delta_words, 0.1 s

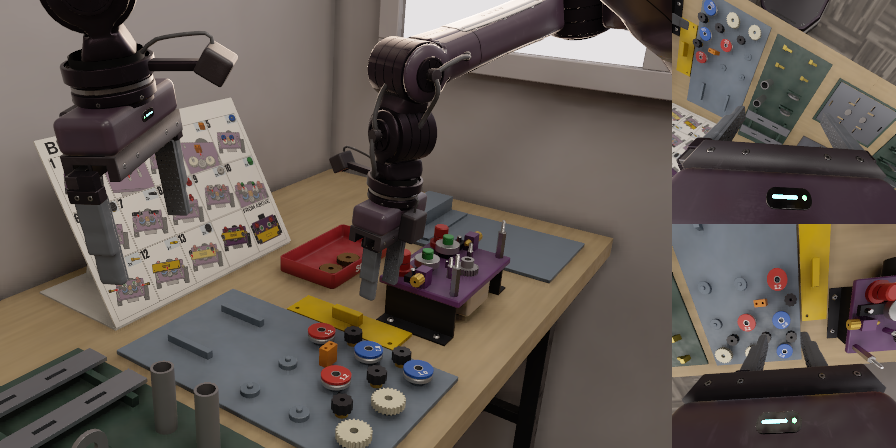R 73 418 825, -7 100 5, 58 0 82, 47. L -155 237 549, 11 99 9, -22 11 -97, 110. Base. Camera 541, 1 38 93, 100 -3 0

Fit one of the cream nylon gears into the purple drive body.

R right 7 down 16 near 61 tipnear 2 tipright 2 L right 0 B500500500
